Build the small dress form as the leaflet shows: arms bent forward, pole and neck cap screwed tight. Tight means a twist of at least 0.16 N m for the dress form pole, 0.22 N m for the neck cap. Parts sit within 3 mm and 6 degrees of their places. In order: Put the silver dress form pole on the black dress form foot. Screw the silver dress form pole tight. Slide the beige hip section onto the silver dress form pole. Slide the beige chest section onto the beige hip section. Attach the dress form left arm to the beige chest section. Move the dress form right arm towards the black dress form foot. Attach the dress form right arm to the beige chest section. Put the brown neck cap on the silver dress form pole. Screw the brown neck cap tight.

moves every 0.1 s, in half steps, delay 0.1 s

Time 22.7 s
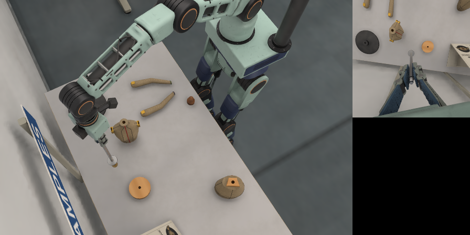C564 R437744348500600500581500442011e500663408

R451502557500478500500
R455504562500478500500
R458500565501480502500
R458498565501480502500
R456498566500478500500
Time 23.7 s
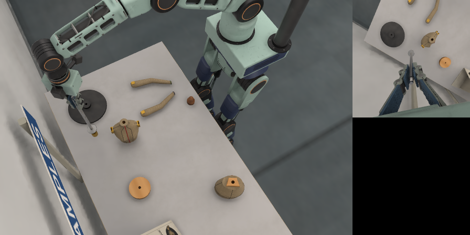C564 R413745382500600500598500479011e488663425

R467502568502476499500
R466504569500478500500
R468502572500478500500
R474498570500478500500
R477502570500476500500
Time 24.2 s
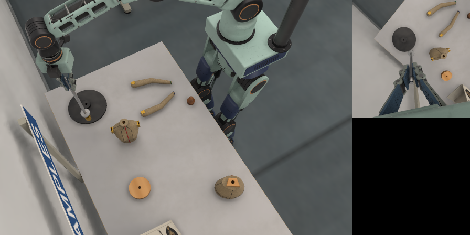C564 R405746401501600500600499501011e484662435

R480504568501478502500
R480502565501480502500
R481500556500482500500
R484500547500484500500
R488500533500490500500
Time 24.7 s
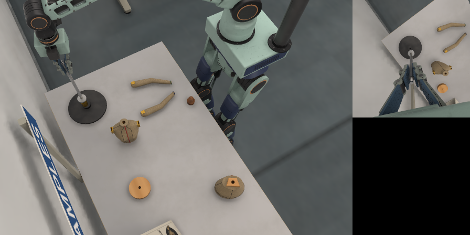C564 R399747418500600500598500520011e481662445

R495498517
R499498506502498499500
hold
hold
hold
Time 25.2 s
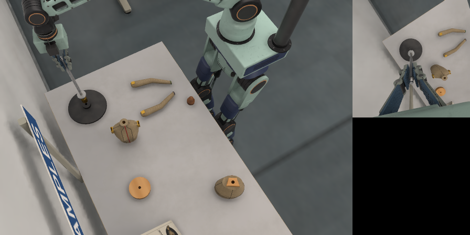C564 R398747421501600501597499524011e480663447

hold
hold
R498500501498500501500
R498504501
R500508503
R501514504
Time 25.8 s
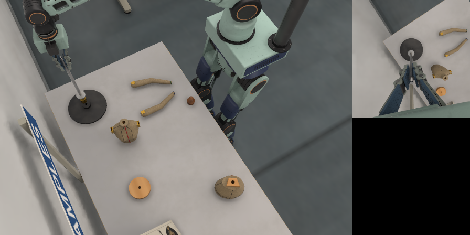C564 R398748421500600500597500524011e480663447

R499514506497500500500
R501510504
R501508504
R501506502
hold
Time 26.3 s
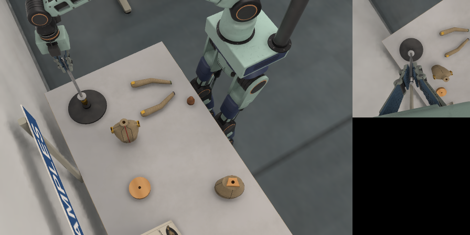C564 R398751422500600498597500524011e480663448

hold
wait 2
R501498502
hold
R501500504
hold
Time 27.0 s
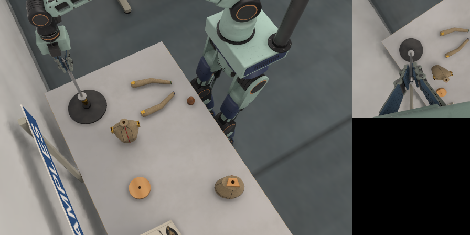C564 R398752422500600499597500524011e480663448

R501502502
hold
R500502500
R500504500
R500498500
hold
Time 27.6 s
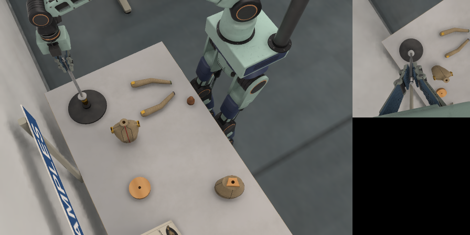C564 R398752423500600498597500524011e480663449

hold
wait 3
R502498499
R503498497
hold
hold
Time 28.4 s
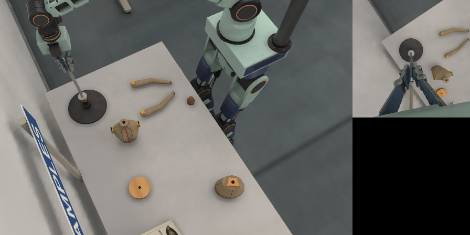C564 R398752422500600499597500524011e480663449

hold
R500500500
R500502500
R500506500
R500508500
hold
R500506500
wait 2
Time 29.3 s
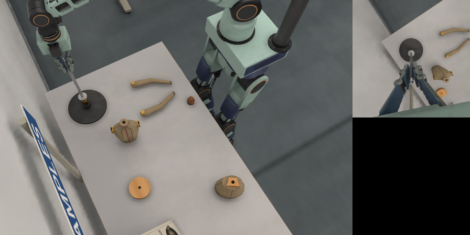C564 R398752422500600498597500524011e480663448

hold
R500506503
R503506503
R503506500
R503506497
R502506496
R502506496
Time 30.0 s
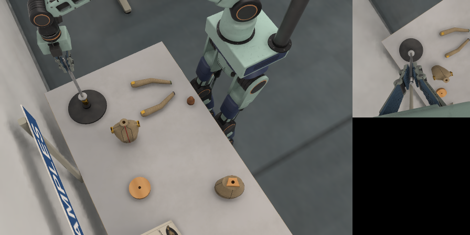C564 R398752422500600498597501524011e480663449

R499506498
R497508500
R496508501
R497506503
R498506504
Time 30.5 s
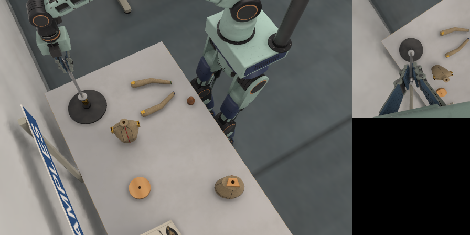C564 R398752422500600498597500524011e480664448

R501506504
R503506503
R503506503
R503506503
R503506503
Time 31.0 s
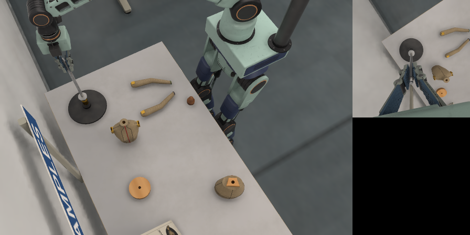C564 R398752423500600498597500524011e480663449

R504506502
R504506499
R504508499
R503508497
R502506496
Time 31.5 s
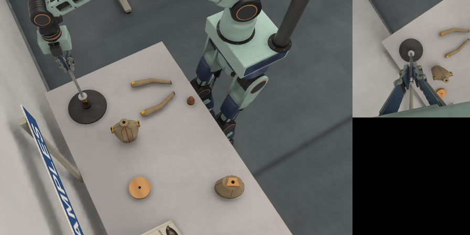C564 R399752423500600498597501524011e481662449

hold
R500508497
R500508497
R500506497
R500506497
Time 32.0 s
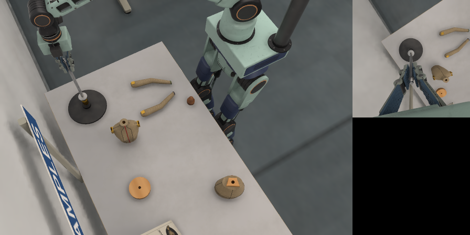C564 R399752422500600499597500524011e481662448

R497508497
hold
R497506500
R498506501
R497506503
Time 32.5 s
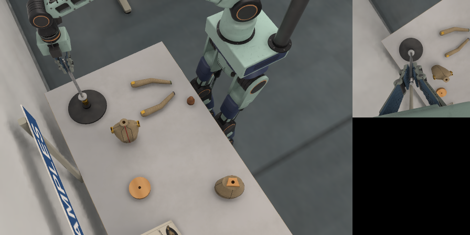C564 R398752422500600499597500524011e480663448

hold
R497506503
hold
hold
R498508504
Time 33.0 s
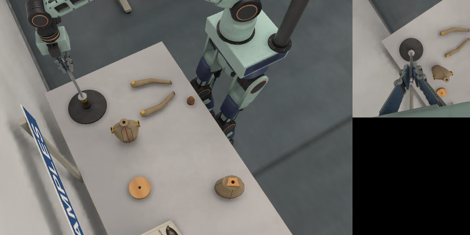C564 R398752422500600498597500524011e480664448

hold
R501506504
hold
R501506504
R503508503
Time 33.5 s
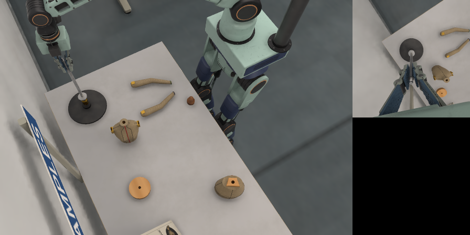C564 R398752423500600498597500524011e480664449

R503506503
R504506502
R503506500
R504506499
R506506501
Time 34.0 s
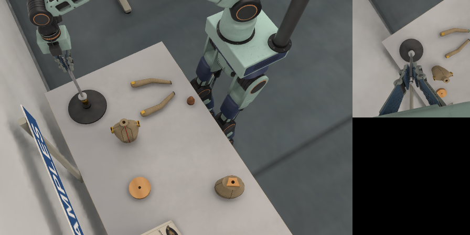C564 R398752423500600498597501524011e480663449

hold
R502508499
R503508497
R503506497
R503506497
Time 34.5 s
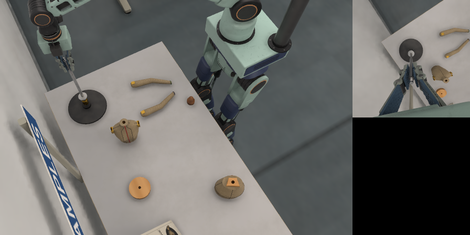C564 R399752423500600498597501524011e481662449

R500508497
R502508496
hold
R502506499
R500506497
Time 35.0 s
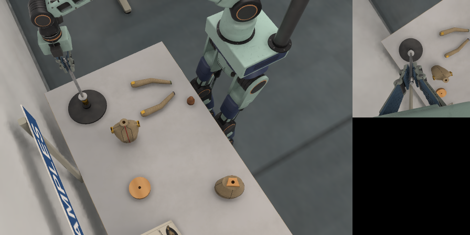C564 R399752422500600499597501524011e481662449

hold
R497506497
hold
R499508498
R499508498
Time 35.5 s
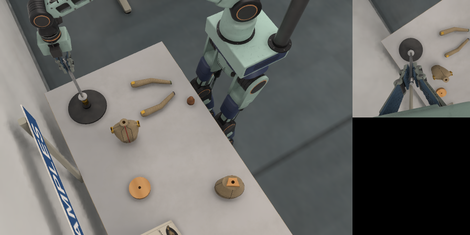C564 R399752422500600499597500524011e480663448

R497506500
R497506500
R497508500
R498506501
R498506501
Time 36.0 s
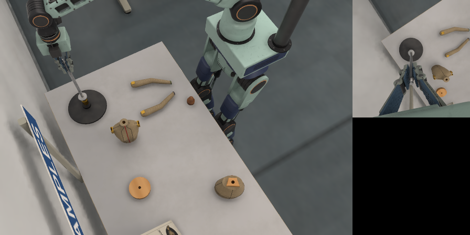C564 R398752422500600498597500524011e480664448

R497506503
hold
R498506504
hold
R500508503
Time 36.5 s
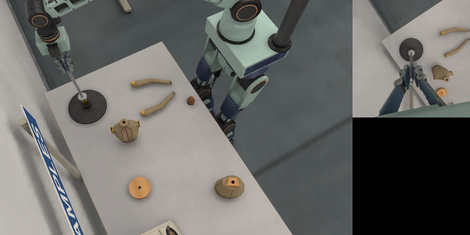C564 R398752422500600498597500524011e479664448

R500506503
R501506504
R501508504
hold
R503506503
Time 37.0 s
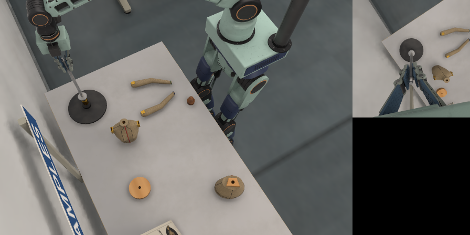C564 R398752423500600498597500524011e480664449

hold
R504506502
R504506499
R504506499
R504506499
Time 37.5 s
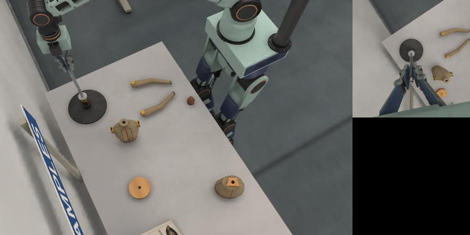C564 R398752423500600498597501524011e480663449

R503508497
hold
R502506496
R499508496
hold
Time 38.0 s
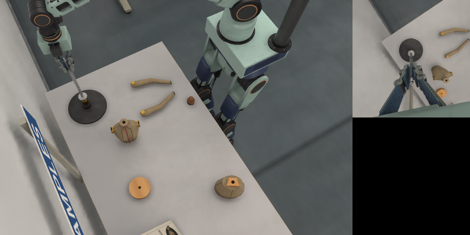C564 R399752422500600499597500524011e481662449

R497506500
R500506503500502500500
R500508503500504500500
R500506500500502500500
R500506500500496500500
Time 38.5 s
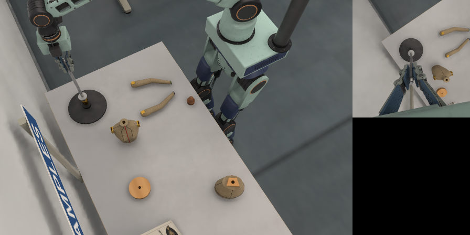C564 R398752422500600498597500523011e480663449

R500506500500492500500
R501508502500496500500
R498506501500504500500
R500506500500508500500
R500506500
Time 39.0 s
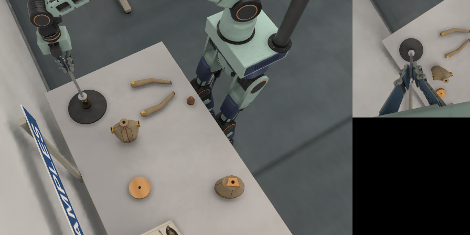C564 R398753422500600498597501524011e480663449

hold
R501502504
R501504504
R501506504
R500508503500500497500
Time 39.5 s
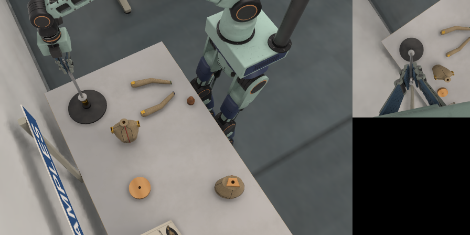C564 R398754422499600498597501522010e480663449

hold
R501510502
R501508502
hold
R501506502500500500500
R500500500
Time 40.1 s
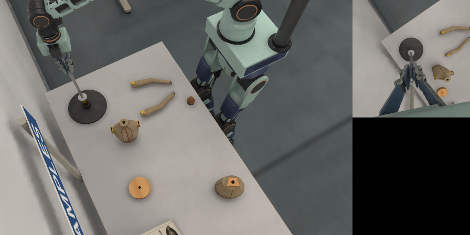C564 R398754422500600498597500522010e480664448

hold
hold
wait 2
R500500500500502500500
R500500500500514500500
R498502501500530500500
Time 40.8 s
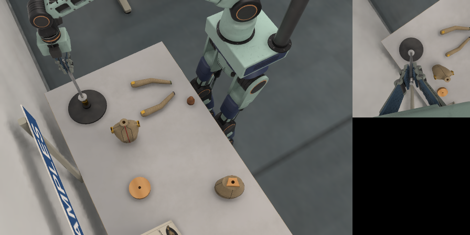C564 R398754422500600498598500522010e480664448

R498502501500538500500
R498502501500538500500
R500502503500538500500
R500502503500538500500
R500504503500538500500
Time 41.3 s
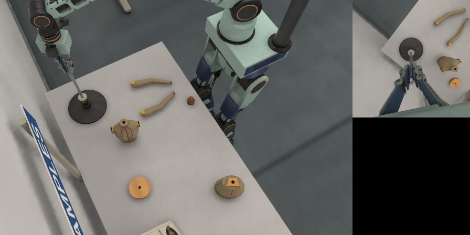C564 R398754422499600497600500490010e480663447

R498504501502540499500
R498504501502540499500
R501502502500538500500
R501504502500538500500
R500504500500540500500
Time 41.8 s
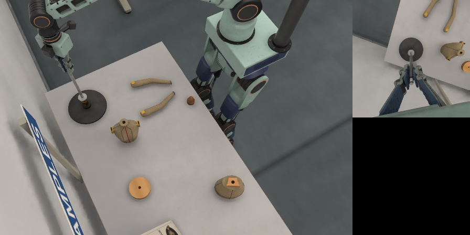C564 R398754422499600498590500455010e481662445

R500502500502538499500
R500502500502538499500
R500504500500538500500
R501504502500538500500
R500502500500538500500
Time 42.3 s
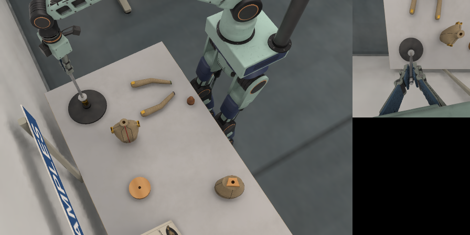C564 R398754422498600498568500426010e482662443

R500502500500538500500
R500502500500538500500
R500502500500540500500
R500502500500538500500
R500504500500538500500
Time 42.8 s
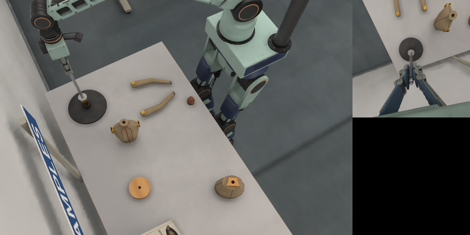C564 R398754422498600499537500407010e483662441

R500502500500538500500
R500502500500538500500
R500502500500538500500
R500502500502540499500
R500502500502538499500
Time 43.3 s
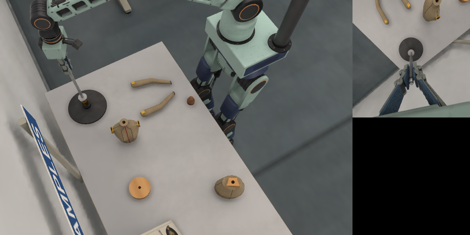C564 R398754422497600500502500400010e483662438

R500504500500538500500
R500502500500538500500
R500502500500538500500
R499502498500538500500
R499502498500538500500
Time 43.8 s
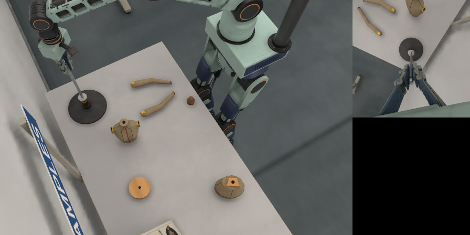C564 R398754422498600501466500406010e483663436

R500502500500538500500
R500502500500538500500
R499502498500540500500
R499502498500538500500
R499502498500538500500
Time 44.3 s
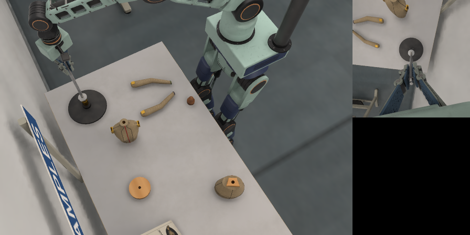C564 R398754422499600502435500424010e483664434

R499502498500538500500
R499502498500538500500
R499502498500538500500
R499502498500538500500
R499502498500538500500
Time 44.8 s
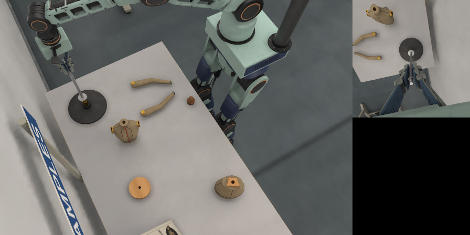C564 R398754422499600502412500452010e483665432

R499502498500538500500
R499502498500538500500
R499502498500538500500
R499502498500538500500
R499502498500538500500
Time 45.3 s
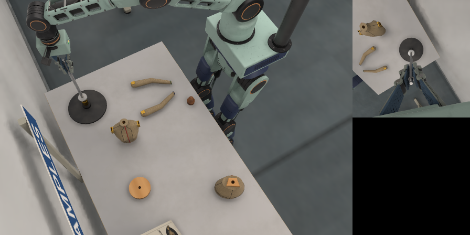C564 R398754422500600502401500486010e483666431

R497502500500538500500
R497502500500538500500
R497502500500538500500
R497502500501538502500
R497502500501538502500
